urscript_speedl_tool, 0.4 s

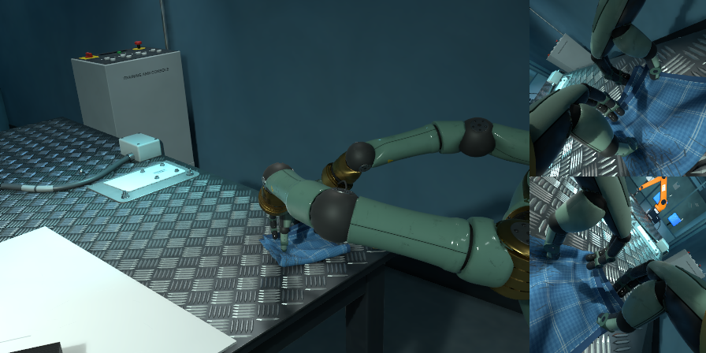R 53 516 1005, -9 99 7, -81 -11 58, 35, tips 13 15 104, 18 62 104, 4 65 105. L -1 518 951, 0 100 4, 15 4 -99, 36, tips 13 -14 104, 18 -63 105, 3 -63 105. Camera 1344, -3 37 93, 100 7 0

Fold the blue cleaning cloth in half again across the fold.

speedl(in_tool([-0.084, -0.064, -0.087, 0.03, 0.00, -0.05]), a=5) # right
rq_move(112) # right
set_thumb([-0.003, -0.014, 0.001]) # right
set_index([0.000, 0.019, 0.001]) # right
set_middle([0.000, 0.013, 0.000]) # right
speedl(in_tool([-0.026, 0.048, -0.079, 0.01, 0.00, -0.04]), a=5) # left
rq_move(144) # left
set_thumb([-0.002, -0.003, -0.002]) # left
set_index([0.000, 0.000, 0.000]) # left
set_middle([0.000, 0.000, 0.000]) # left
